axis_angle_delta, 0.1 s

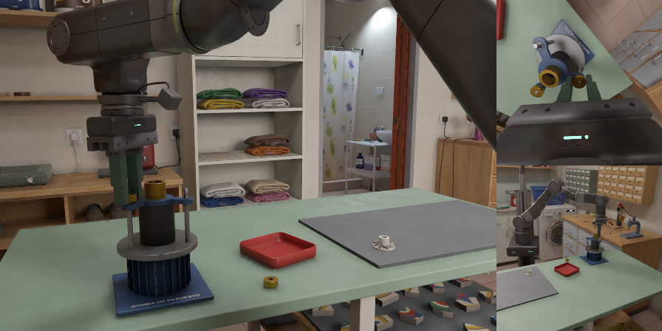R 463 543 176, 0 0 -100, -94 34 -1, 25. Camera -165 350 318, 99 1 -16, 1 -100 -1

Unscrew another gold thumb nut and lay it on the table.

position: 0.0 0.0 0.0; rotation: 0.00 0.00 1.00 19.0; gripper: 2.1
